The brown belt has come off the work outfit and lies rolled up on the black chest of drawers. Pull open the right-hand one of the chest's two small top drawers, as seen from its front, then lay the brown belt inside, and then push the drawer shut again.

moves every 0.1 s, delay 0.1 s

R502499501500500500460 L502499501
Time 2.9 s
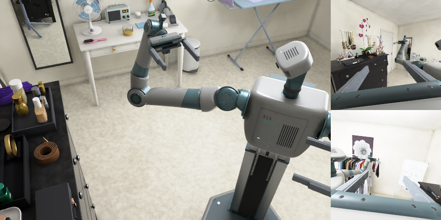C543 R516654483542507410409502458128e469730530 L599670384416507553552485584128e696740350

R497503502501502500460
R490508504503504499460
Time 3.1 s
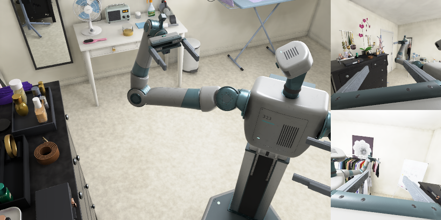C543 R516654483542507410409502458110e469730530 L599670384416507553552485584128e696740350

R477517506506508498467
R466525509508511497500
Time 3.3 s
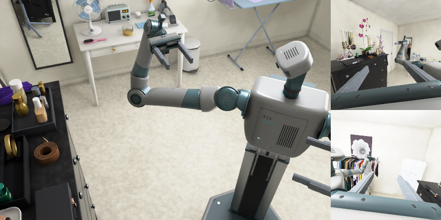C543 R514656483540508409408503460072e469731530 L599670384416507553552485584128e696740350

R455533512511515496500
R448538514512517495500e504515503
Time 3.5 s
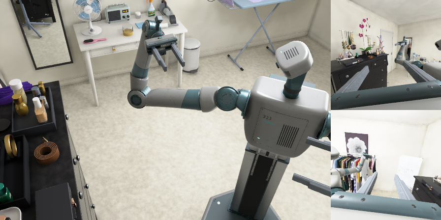C543 R507661485534512407406507467062e469732530 L599670384416507553552485584128e696740350

R449537514513517495500e507516513
R456532512511515496500e508515516
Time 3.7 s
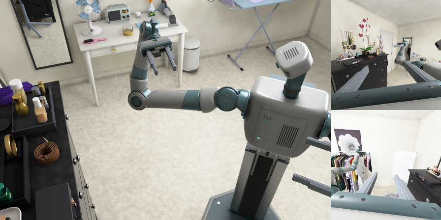C543 R498667487525517405404512476062e469735529 L599670384416507553552485584128e696740350

R463528511510513497500e509513519
R467525510509512498500e511513524
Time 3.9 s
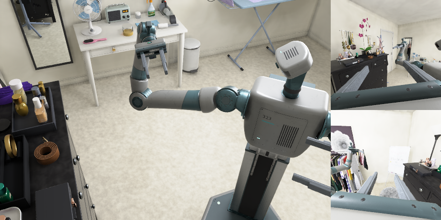C543 R490673489518522404402516485062e471738532 L599670384416507553552485584128e696740350

R468524510509512498500e514513530
R468524510509512498500e516513533
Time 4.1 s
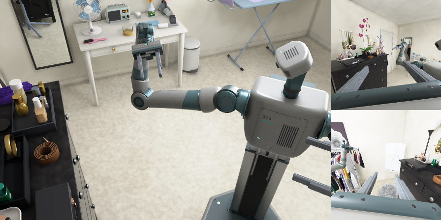C543 R485677490512527405402518492062e472740535 L599670384416507553552485584128e696740350

R467524511509512497500e517512533
R463528512509513497500e519512533
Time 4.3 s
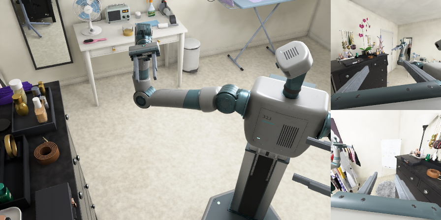C543 R479681492507532405402519500062e475742540 L599670384416507553552485584128e696740350

R457532514511515496500e520511533
R450537516512517496500e521510533
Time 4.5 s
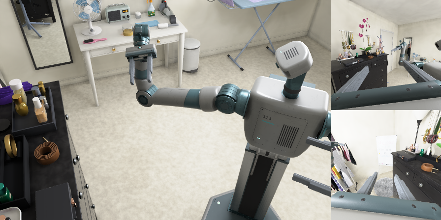C543 R472686493501536407403521508062e478744546 L599670384416507553552485584128e696740350

R446540517513518495500e521508532
R444542519513519495500e524505536
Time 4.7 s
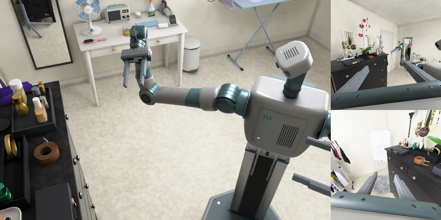C543 R464692496493543410404523519062e481746551 L599670384416507553552485584128e696740350

R443542519514520495500e526499539
R443543520514520495500e528493542
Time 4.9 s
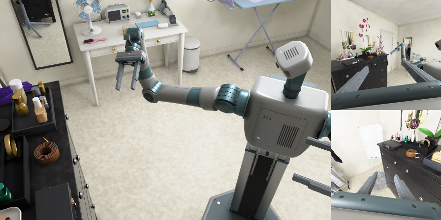C543 R454700499486550415408524530062e485747557 L599670384416507553552485584128e696740350

R443542521514520495500e527487541
R443543522514520496500e523482536
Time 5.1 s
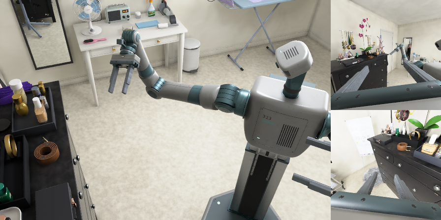C543 R444707502478558421413524542062e489746564 L599670384416507553552485584128e696740350

R443542521514521496500e514483524
R443543521514520496500
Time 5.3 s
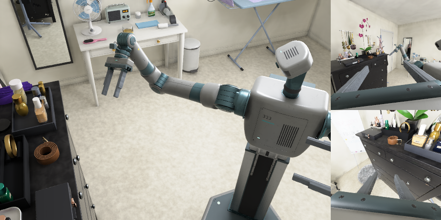C543 R435714505472564429419523553062e493744570 L599670384415507553552485584128e696740350

R443543521514520495500e497491500
R443542521514520495500
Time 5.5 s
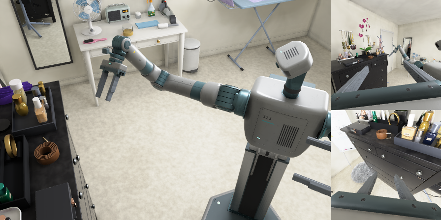C543 R425721509466571438426520564062e495741573 L599670384415507553552485584128e696740350

R444542521514520495500
R445541521514520496500
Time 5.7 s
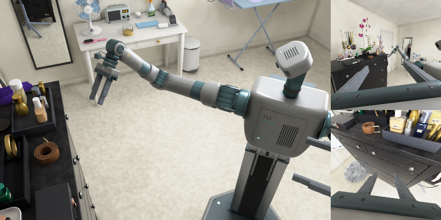C543 R415729512463577448434517573062e494739572 L599670384415507553552485584128e696740350

R446541522514520496500e484489485
R448539521514520496500e482490481
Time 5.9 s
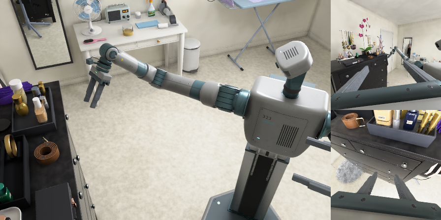C543 R406736516460582458443513581062e492737571 L599670384415507553552485584128e696740350

R452536519513518496500
R459530515511515497500e482488480
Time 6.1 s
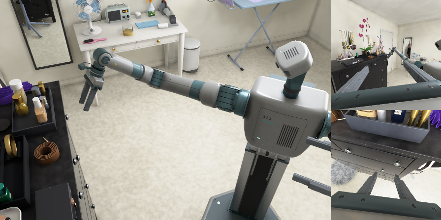C543 R397743519458586470453508588062e489735569 L599670384415507553552485584128e696740350

R470522512508512498500e485493482
R481513508506508500500
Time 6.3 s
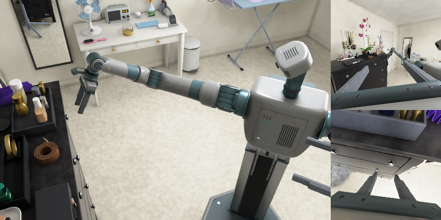C543 R390748522458588479460503592062e486733565 L599670384415507553552485584128e696740350

R491505504
hold
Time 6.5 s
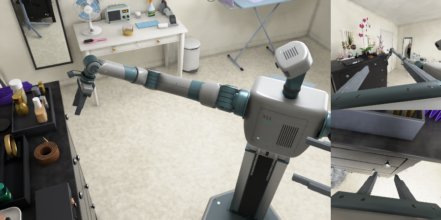C543 R387751523458589483464501593062e484732563 L599670384415507553552485584128e696740350

R500499501500501500500
hold
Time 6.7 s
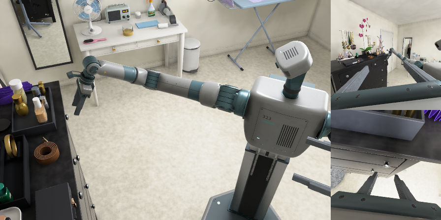C543 R386751523457589484465500594062e484732562 L599670384415507553552485584128e696740350

hold
hold
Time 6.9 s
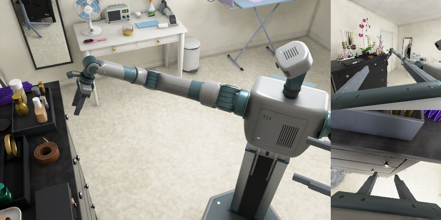C543 R386751523458589484465500594062e483732562 L599670384415507553552485584128e696740350

R502498500
hold
R503497500
